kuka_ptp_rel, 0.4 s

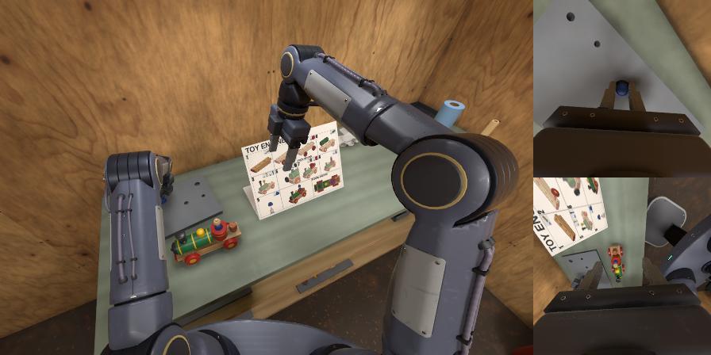R joints -32 40 -1 57 -7 93 92, 496 12 389, -8 15 -99, -87 -49 0, 72. L joints 11 62 -28 61 -15 42 65, 593 496 39, 8 33 -94, 97 -23 0, 22. Torso joints 596. Base. Camera 54 9 770, 69 6 -72, 9 -100 0

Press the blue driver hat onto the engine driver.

L: PTP_REL {A1 -1.19, A2 -3.41, A3 -0.21, A4 0.92, A5 -0.08, A6 2.48, A7 -0.98}
L: GRIP(0.0)
